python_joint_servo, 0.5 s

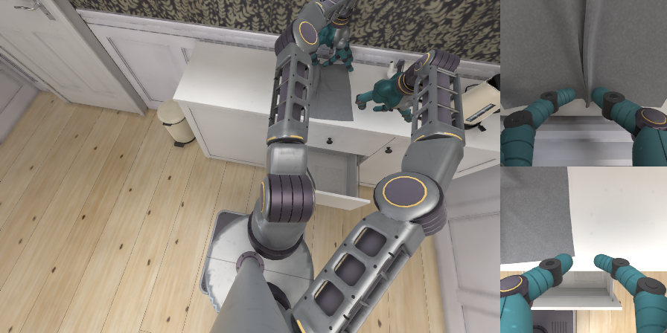R joints -57 90 37 32 138 -65 -103, 389 757 979, 0 34 -94, 100 1 0, 35, tips 0 -33 231, 37 164 206, 0 30 234, -37 164 206. L joints -79 -57 -114 45 -64 77 -59, 166 1105 890, -2 8 -100, -100 -1 2, 26, tips 0 28 232, 37 -164 207, 0 -26 234, -37 -161 209. Torso joints 62. Camera -38 66 1738, -7 36 -93, 98 19 0
right.servo_j([-0.992, 1.563, 0.652, 0.557, 2.414, -1.143, -1.796])
right.gripper.move(0.035)
right.move_thumb(0.000, -0.033, 0.231)
right.move_index(0.037, 0.164, 0.206)
right.move_middle(0.000, 0.030, 0.234)
right.move_ring(-0.037, 0.164, 0.206)
left.servo_j([-1.370, -0.998, -1.983, 0.785, -1.122, 1.340, -1.032])
left.gripper.move(0.026)
left.move_thumb(0.000, 0.028, 0.232)
left.move_index(0.037, -0.164, 0.207)
left.move_middle(0.000, -0.026, 0.234)
left.move_ring(-0.037, -0.161, 0.209)
torso.move(0.062)

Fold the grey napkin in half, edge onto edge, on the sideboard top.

right.gripper.move(0.036)
right.move_thumb(0.000, -0.034, 0.232)
right.move_middle(0.000, 0.031, 0.235)
left.servo_j([-1.387, -0.997, -1.996, 0.781, -1.136, 1.345, -1.021])
left.move_index(0.037, -0.165, 0.207)
left.move_middle(0.000, -0.025, 0.235)
left.move_ring(-0.037, -0.164, 0.207)
